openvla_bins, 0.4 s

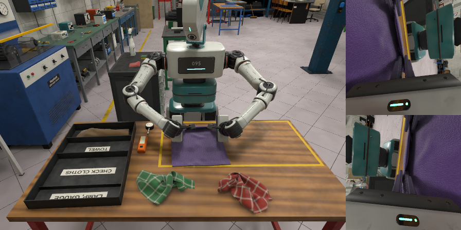R 61 68 1182, 26 2 96, 1 100 -2, 8. L 216 66 1179, -19 1 98, -1 -100 1, 8. Base. Camera 1535, -2 -85 -53

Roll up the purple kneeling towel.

128 124 128 128 127 127 34 128 124 128 128 128 128 38 128 128 128
